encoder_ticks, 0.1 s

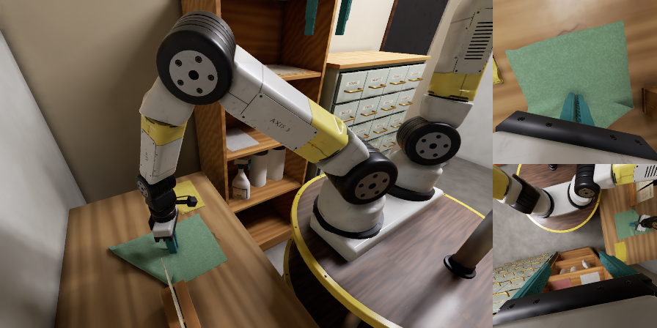R joints -39 1 6 79 -7 106 43, 355 30 1359, 0 0 -100, 0 100 0, 110. L joints 69 41 18 111 -39 27 44, 356 545 764, 0 0 -100, -91 41 0, 7. Camera -147 581 1363, 73 -44 -53, -51 -86 1
1609,2055,2114,2952,1969,3255,2535,110,2835,2511,2251,3316,1606,2353,2548,7

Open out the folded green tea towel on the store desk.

1609,2055,2114,2952,1969,3255,2535,110,2838,2513,2249,3317,1605,2350,2545,4
